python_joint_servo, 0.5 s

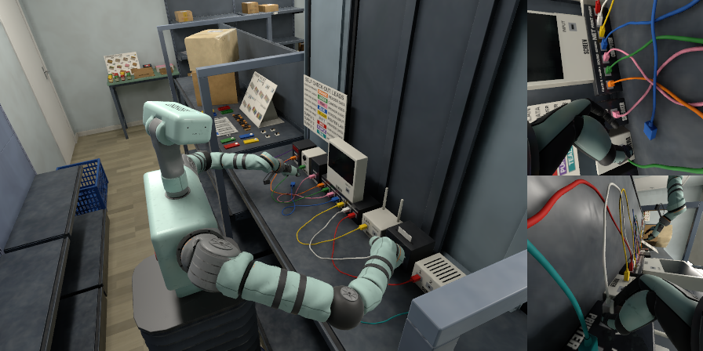R joints 61 50 -68 74 120 -31 -90, 619 -156 45, 70 8 -71, -10 100 2, 4, tips 14 27 104, 13 50 105, 6 37 53. L joints 25 64 -30 110 40 -71 23, 522 388 71, 37 61 -71, -86 51 0, 21, tips 13 -16 104, 13 -62 105, 6 -37 62. Torso joints 387. Base. Camera -13 -774 882, 27 80 -53, 93 -36 -7
right.servo_j([1.067, 0.868, -1.185, 1.294, 2.094, -0.536, -1.577])
right.gripper.move(0.004)
right.move_thumb(0.014, 0.027, 0.104)
right.move_index(0.013, 0.050, 0.105)
right.move_middle(0.006, 0.037, 0.053)
left.servo_j([0.444, 1.116, -0.520, 1.920, 0.700, -1.247, 0.402])
left.gripper.move(0.021)
left.move_thumb(0.013, -0.016, 0.104)
left.move_index(0.013, -0.062, 0.105)
left.move_middle(0.006, -0.037, 0.062)
torso.move(0.387)
base.move(0.000, 0.000, 0.000)

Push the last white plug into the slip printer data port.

right.servo_j([1.066, 0.825, -1.145, 1.210, 2.137, -0.596, -1.636])
right.gripper.move(0.000)
right.move_thumb(0.015, 0.051, 0.094)
right.move_index(0.018, 0.026, 0.093)
right.move_middle(0.006, 0.037, 0.052)
left.servo_j([0.449, 1.112, -0.524, 1.911, 0.700, -1.244, 0.397])
left.gripper.move(0.020)
